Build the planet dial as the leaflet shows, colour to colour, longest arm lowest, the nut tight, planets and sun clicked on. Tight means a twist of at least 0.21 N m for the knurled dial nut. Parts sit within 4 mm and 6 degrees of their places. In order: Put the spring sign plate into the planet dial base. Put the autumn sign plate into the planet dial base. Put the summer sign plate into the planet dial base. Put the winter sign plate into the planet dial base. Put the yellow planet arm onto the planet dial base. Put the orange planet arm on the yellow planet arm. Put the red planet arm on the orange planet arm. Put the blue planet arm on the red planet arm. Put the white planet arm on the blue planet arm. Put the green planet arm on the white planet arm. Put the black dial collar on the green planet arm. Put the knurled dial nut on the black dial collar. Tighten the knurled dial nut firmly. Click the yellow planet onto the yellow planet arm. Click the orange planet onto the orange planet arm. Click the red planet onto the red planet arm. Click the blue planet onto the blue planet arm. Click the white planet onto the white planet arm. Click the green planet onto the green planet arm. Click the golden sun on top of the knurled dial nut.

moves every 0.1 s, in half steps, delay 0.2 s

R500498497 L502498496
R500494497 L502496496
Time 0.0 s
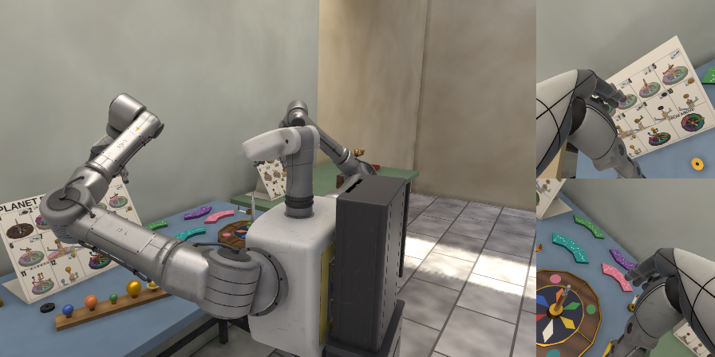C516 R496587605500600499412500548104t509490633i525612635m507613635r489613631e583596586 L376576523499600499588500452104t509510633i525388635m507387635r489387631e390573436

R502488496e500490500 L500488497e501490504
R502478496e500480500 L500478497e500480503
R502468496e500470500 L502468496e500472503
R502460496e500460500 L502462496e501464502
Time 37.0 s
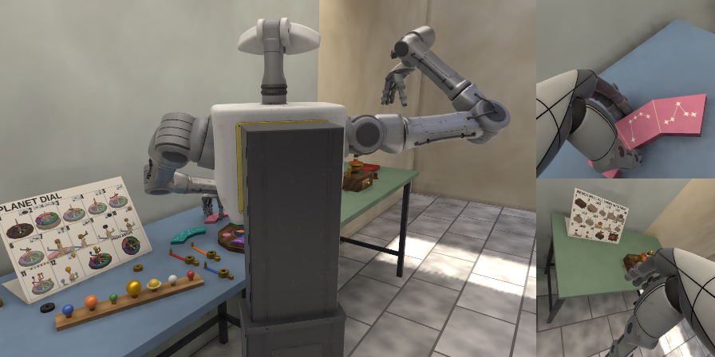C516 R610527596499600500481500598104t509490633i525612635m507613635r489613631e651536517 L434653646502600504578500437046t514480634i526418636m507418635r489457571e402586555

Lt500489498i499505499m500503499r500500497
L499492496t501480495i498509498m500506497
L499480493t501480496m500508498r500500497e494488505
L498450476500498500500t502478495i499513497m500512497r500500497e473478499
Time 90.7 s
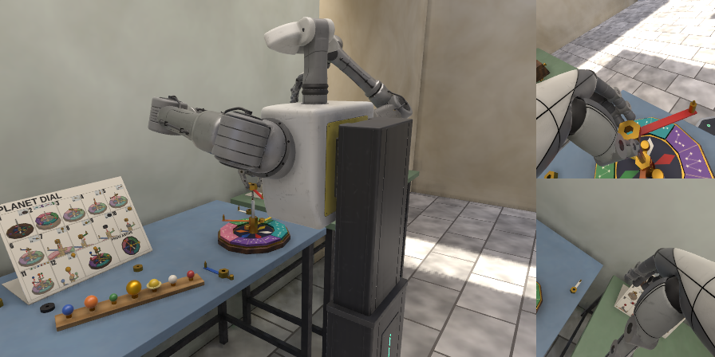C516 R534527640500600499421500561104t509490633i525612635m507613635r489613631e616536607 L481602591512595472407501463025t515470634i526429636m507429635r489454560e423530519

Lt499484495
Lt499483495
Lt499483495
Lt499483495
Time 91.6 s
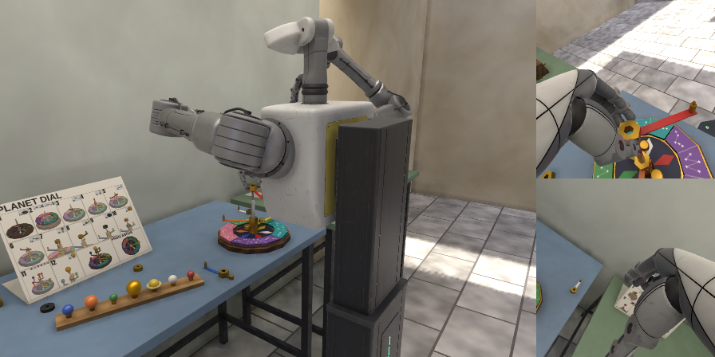C516 R534527640500600499421500561104t509490633i525612635m507613635r489613631e616536607 L480603591515594468407502462025t515470634i526429636m507429635r489454560e425532520

L497512497t499483495
L500518497t499483495
L502522496t499483495
L502526496t499483495
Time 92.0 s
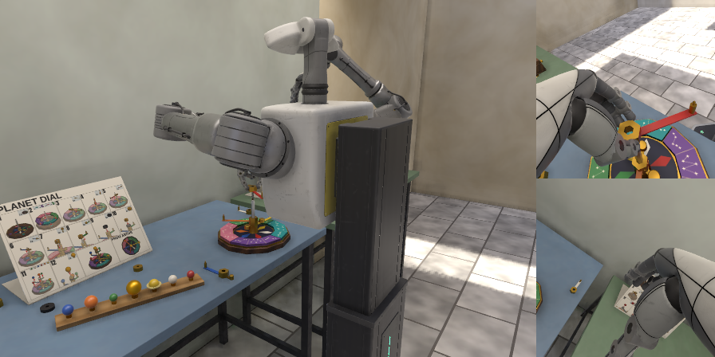C516 R534527640500600499421500561104t509490633i525612635m507613635r489613631e616536607 L480605591516592465407502463025t515470634i526429636m507429635r489454560e426536521

L500528497500500500500t499483495e512518508
L500528497t499483495
L497526497t499483495
L499530496t499483495
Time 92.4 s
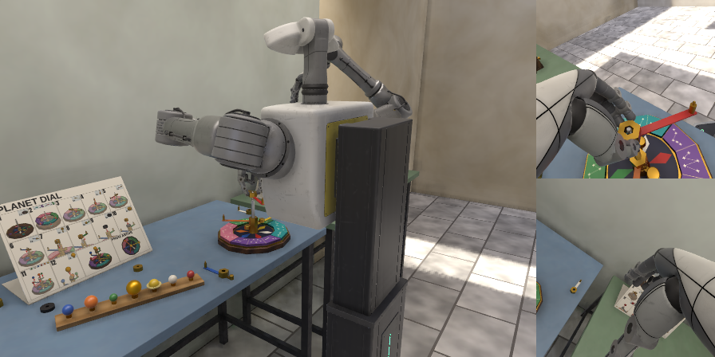C516 R534527640500600499421500561104t509490633i525612635m507613635r489613631e616537607 L480611591516592465407502463025t515470634i526429636m507429635r489454560e427540522

L502536496t499484495
L500540497t499484495
L500540497t498484495e518528509
L499538496t498484495e518526509
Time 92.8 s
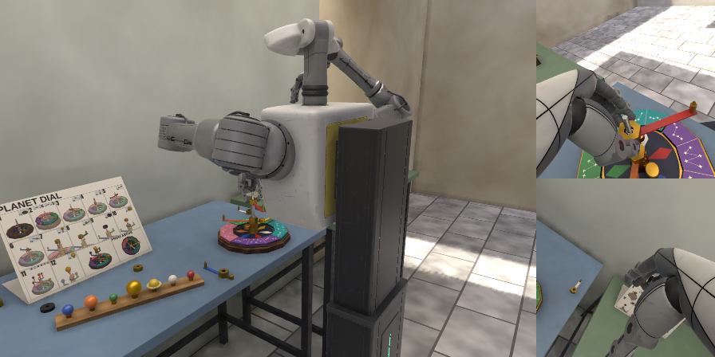C516 R534527640500600499421500561104t509490633i525612635m507613635r489613631e616536607 L480619591516592465407502463025t515470634i526429636m507429635r489454560e429546522

L499536496t498484495e516528507
L499530496t498484495e514524504
L499522496t498484496
L499512496t498484496
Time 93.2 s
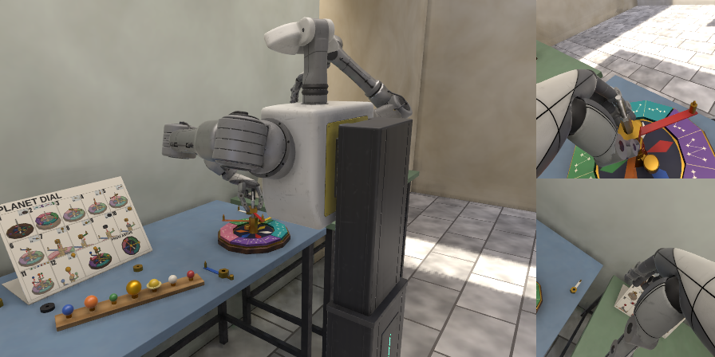C516 R534527640500600499421500561104t509490633i525612635m507613635r489613631e616536607 L480628591516592465407502463025t515470634i526429636m507429635r489454560e431550523

L500506497t498484496
L500502497t498484495
Lt498484495
Lt498484495
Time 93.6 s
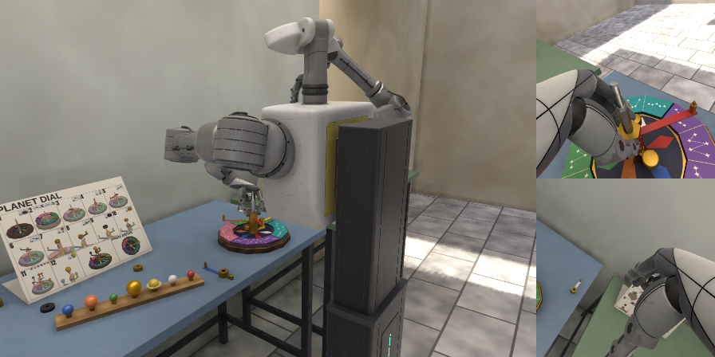C516 R534527640500600499421500561104t509490633i525612635m507613635r489613631e616536607 L480631591516592465407502463025t515470634i526429636m507429635r489454560e431552523

Lt498484496
L499498496t498488497i499507498m500505499
Lt499496499i500502499m500502499
Lt500501500i500499500m500499500
hold
Lt500501500
Lt500501500i500499500m500499500
Lt500503500i500497500m500497500
Lt499506500i499492500m500493500r500501503
Lt499505500i499494500r500502506
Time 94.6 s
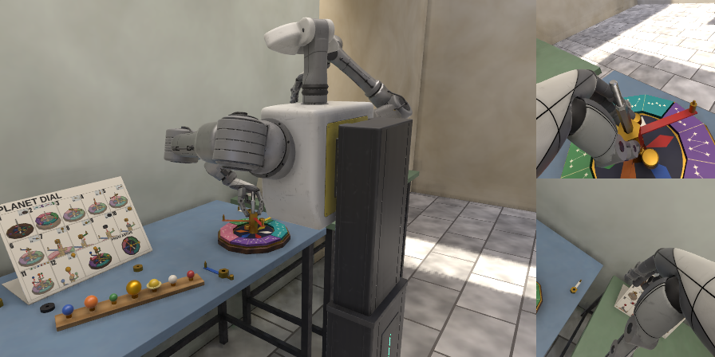C516 R534527640500600499421500561104t509490633i525612635m507613635r489613631e616536607 L480631591516592465407502463032t515473634i526425636m507425635r489454560e431552523

Lm500497500r500502508
L502490496i500500499r500502507
L502454499t500503500i500499500m500499500r500501505
L500414500500502500500r500500503e494450505
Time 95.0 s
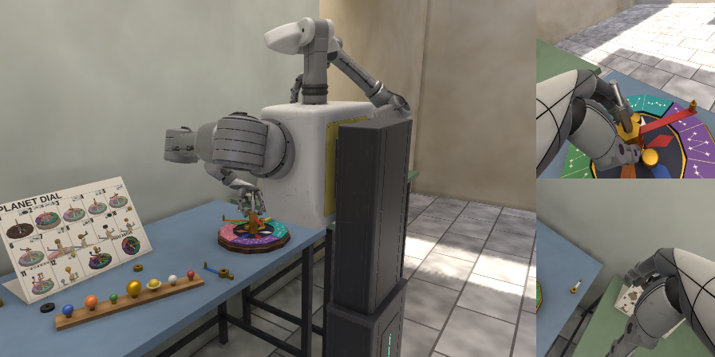C516 R534527640500600499421500561104t509490633i525612635m507613635r489613631e616536607 L480630591516592465407502463041t514477634i526420636m507421635r489456568e431552523

L500388497501516502500e505432509
L502380493504530502500r500500501e518436516
L504378486506540501500e524440519
L503380479506546501500e526444512
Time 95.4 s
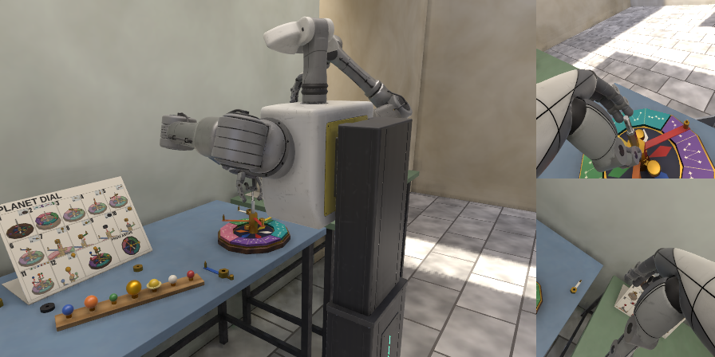C516 R534527640500600499421500561104t509490633i525612635m507613635r489613631e616536607 L480606591510593466403502477044t514480634i526419636m507419635r489457571e430538523

L498380470506550501500e525442511
L494382461506552501500e519442505
L489384446507556499500e507442496
L486390433506558498500e496446485
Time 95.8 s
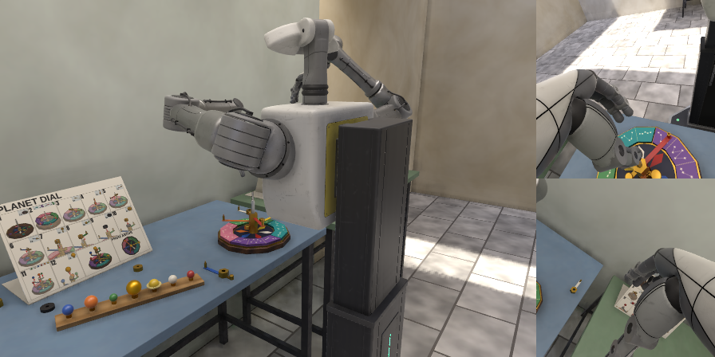C516 R534527640500600499421500561104t509490633i525612635m507613635r489613631e616536607 L479584586499595469400502508045t514480634i526419636m507419635r489457571e432524524

L481404417506558498500e481448477
L476426405505558496500e467458467
L469456393505560496500e454474457
L465484386503560495500e446494454
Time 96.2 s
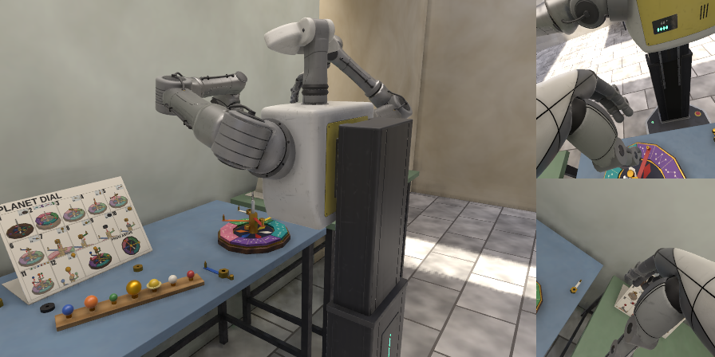C516 R534527640500600499421500561104t509490633i525612635m507613635r489613631e616536607 L475564570489597478413501549045t514480634i526419636m507419635r489457571e426512517

L467514385502560493500e443516454
L470538389502562493500e447532458
L474562397502562493500e458524465
L477578407501560492500e467518470
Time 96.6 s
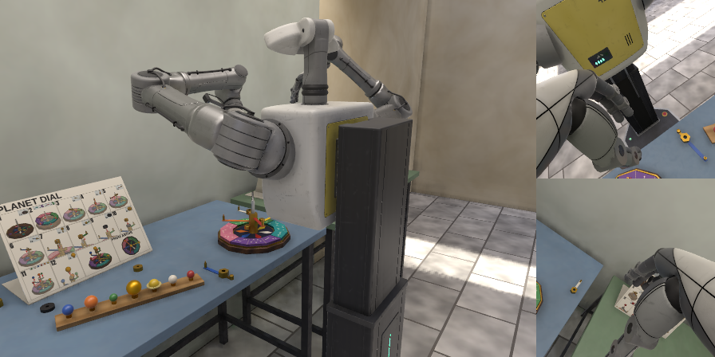C516 R534527640500600499421500561104t509490633i525612635m507613635r489613631e616536607 L467568544485598490448501585045t514480634i526419636m507419635r489457571e413514506

L481590417501560492500e475516476
L483600426499560490500e487514487
L484606438499558490500e493524498
L486610449499556493500e491548505
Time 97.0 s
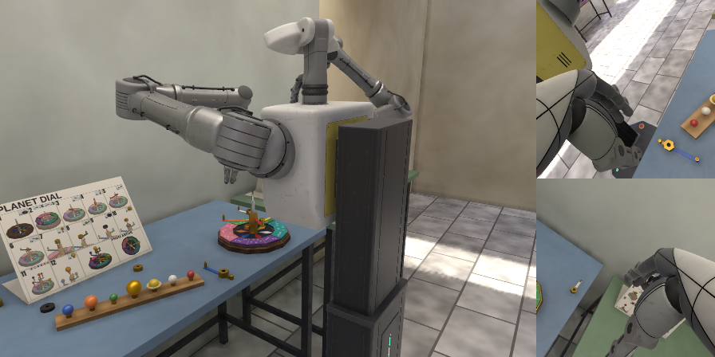C516 R534527640500600499421500561104t509490633i525612635m507613635r489613631e616537607 L463585529489599497485501599045t514480634i526419636m507419635r489457571e407517500

L490614456499554493500e503548516
L491616461498554491500e502558514
L490616469498552491500e503578513
Re498500501 L492610478499546493500e503584510
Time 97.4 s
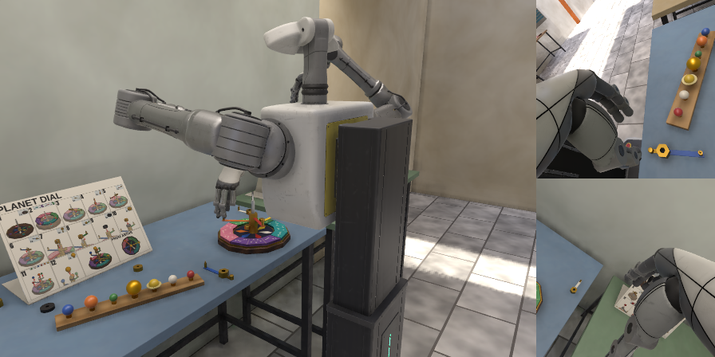C516 R534527640500600499421500561104t509490633i525612635m507613635r489613631e616536607 L460610520494600499526503597045t514480634i526419636m507419635r489457571e407527502

L496602485499540496500
L495588491500534497500
L498574494500526497500
L500556497500520497500
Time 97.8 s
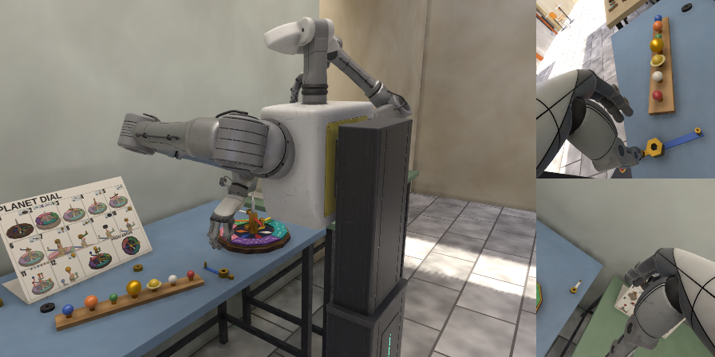C516 R534527640500600499421500561104t509490633i525612635m507613635r489613631e616537608 L458632517498600498554503584045t514480634i526419636m507419635r489457571e408544504

L502530499
hold
hold
hold
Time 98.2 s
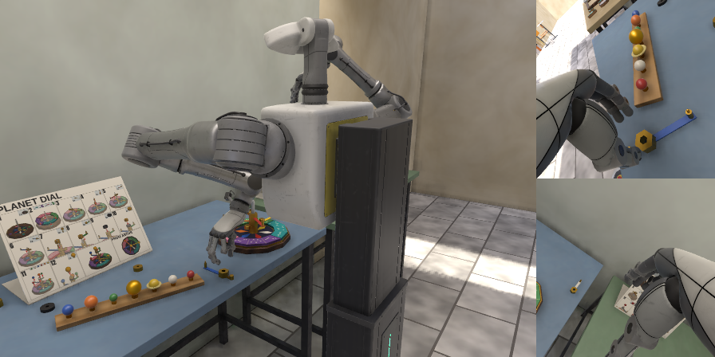C516 R534527640500600499421500561104t509490633i525612635m507613635r489613631e616537608 L458640517499600498561502579045t514480634i526419636m507419635r489457571e409549505

L499520498
L499538496503502500500
L499544496
L500540497
L502532499
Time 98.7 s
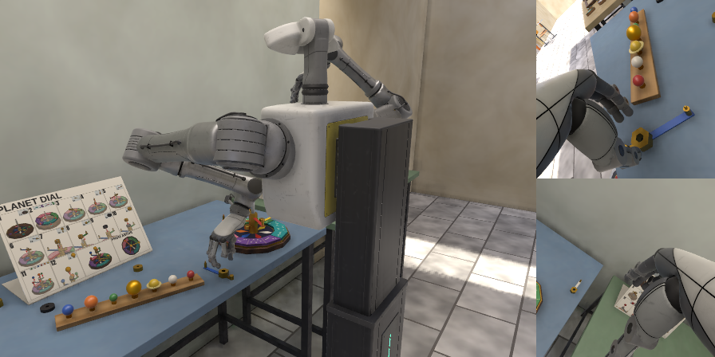C516 R534527640500600499421500561104t509490633i525612635m507613635r489613631e616536608 L458647517499600499562502578045t514480634i526419636m507419635r489457571e410554505

L502522499t500498500i500503499m500502500
L500512497t501495500i500506499m500505500
L501506494t501492500i500509500m500508500
L499502496t502490500i500511500m500510500
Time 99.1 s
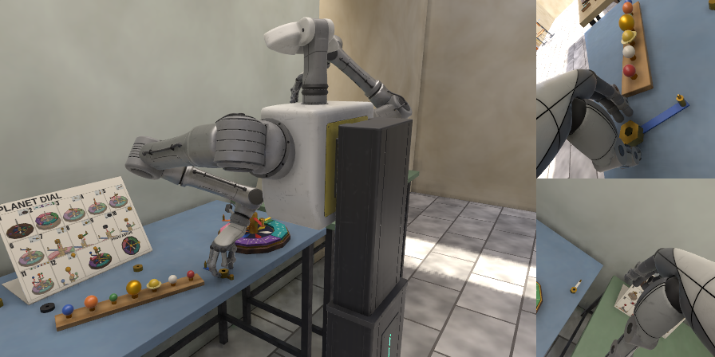C516 R534527640500600499421500561104t509490633i525612635m507613635r489613631e616537608 L458652517499600499562501578043t514479634i526421635m507420635r489457571e411558505

Lt502490500i500509500m500510500
Li499500500m500505500
Lt500497499i499502499m499501499
Lt501491497i499505498m499504497r500499497
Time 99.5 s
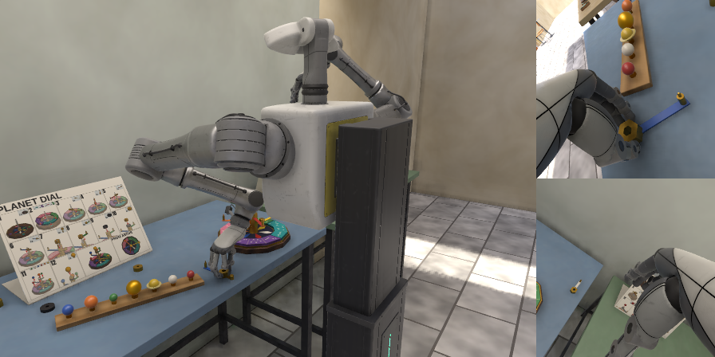C516 R534527640500600499421500561104t509490633i525612635m507613635r489613631e616536608 L458653516499600499562501578026t515472635i526429636m507429636r489457571e411558504

L500492497t501485495i499509497m499507496r500500497
L499478498500494500500t501484496r500500497
L494448508500470500500t501484496i499509498m500508498r500500497
L486422517500442500500t501484496r500500497
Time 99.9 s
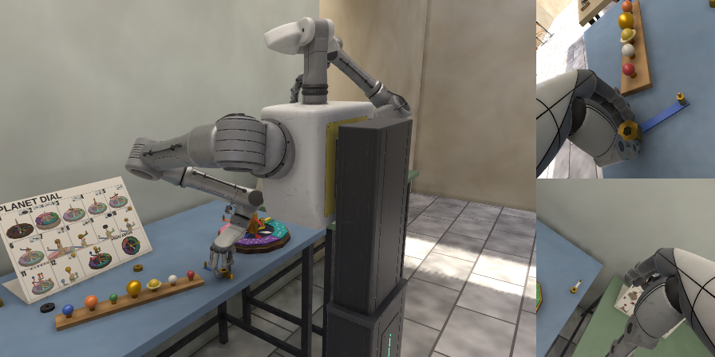C516 R534527640500600499421500561104t509490633i525612635m507613635r489613631e616536608 L458649517499600499559501581025t515471634i525430635m506430635r489456568e410557504

L476408525500422500500t501484496r500500497
L469408528500414500500t501484496r500499497
L463412531500412500500t501484496r500499497
L463416531500410500500t501484496r500499497e462446448
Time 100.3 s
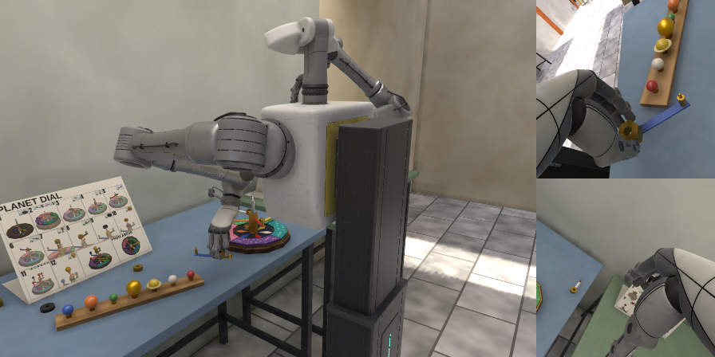C516 R534527640500600499421500561104t509490633i525612635m507613635r489613631e616537608 L454633522499600499514501599025t515471634i526430635m507430635r489456565e403546497

L462418532500410500500t501484496r500499497e468448449
L461416535500410500500t501484496e471450446
L461418535499412498500t501484496r500499499e475454448
L463418536502416499500t501484496r500499499e479456450
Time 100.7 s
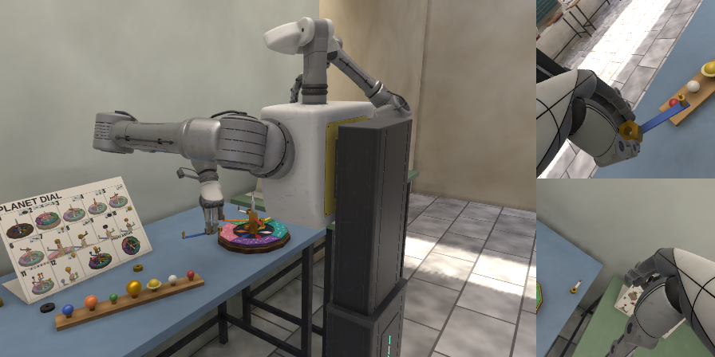C516 R534527640500600499421500561104t509490633i525612635m507613635r489613631e616537608 L445614531500600499443501582025t515471634i526430635m507430635r489454561e395535485

L466422534502424499500t501484496e483456452
L469430526500436500500t500483496
L473442520500450500500t500484496
L478454518502464499500t500484496
